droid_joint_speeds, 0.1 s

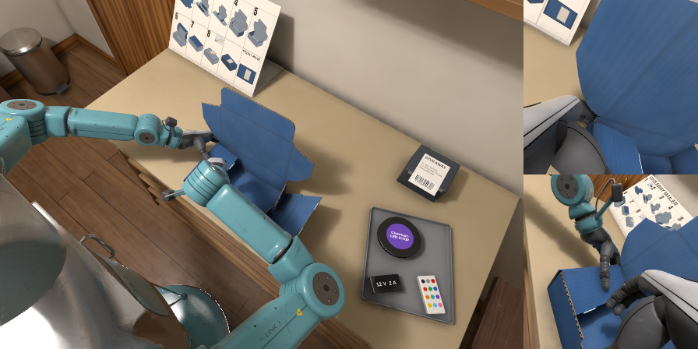R joints 69 18 -72 117 42 -89 51, 424 20 113, -5 -5 -100, 82 57 -7, 62, tips 15 8 124, 21 85 126, 4 85 126. L joints 57 50 -77 98 74 -15 85, 529 97 57, -2 -95 -32, -91 -12 41, 83, tips 14 3 124, 21 -96 126, 4 -96 125. Torso joints 290. Base. Camera 207 -287 833, 39 29 -87, 61 -79 1

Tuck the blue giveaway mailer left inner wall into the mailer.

[0.13, -0.08, -0.06, -0.41, 0.52, 0.71, -1.15, 0.35, 0.000, 0.000, 0.000, 0.000, 0.000, 0.000, 0.000, 0.000, 0.000, 0.00, 0.00, 0.00, -0.01, 0.00, 0.00, -0.01, 0.15, 0.000, 0.000, 0.000, 0.000, 0.000, 0.000, 0.000, 0.000, 0.000, 0.002, 0.000, 0.000, 0.00]
